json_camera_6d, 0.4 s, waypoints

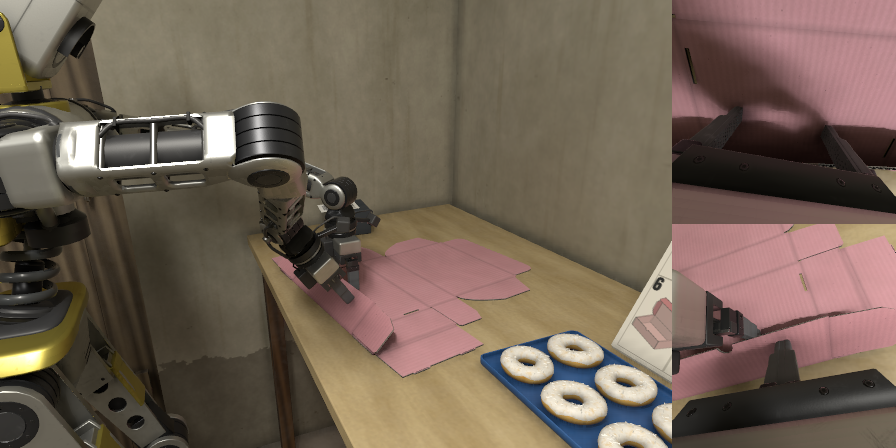R 20 141 928, 56 68 47, 41 27 -87, 0. L 18 134 1044, 6 95 32, 32 29 -90, 110. Base. Camera 477, -5 -95 -32
{"right": {"position": [0.020, 0.141, 0.928], "rotation": [0.725, -0.677, 0.125, 0.406, 0.274, -0.872], "gripper": 0.000}, "left": {"position": [0.018, 0.134, 1.044], "rotation": [0.945, -0.153, 0.288, 0.322, 0.289, -0.902], "gripper": 0.110}, "base": [0.000, 0.000, 0.000]}

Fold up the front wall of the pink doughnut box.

{"right": {"position": [0.011, 0.144, 0.924], "rotation": [0.726, -0.676, 0.128, 0.406, 0.272, -0.873], "gripper": 0.000}, "left": {"position": [0.017, 0.138, 1.045], "rotation": [0.946, -0.148, 0.288, 0.320, 0.289, -0.902], "gripper": 0.110}, "base": [0.000, 0.000, 0.000]}
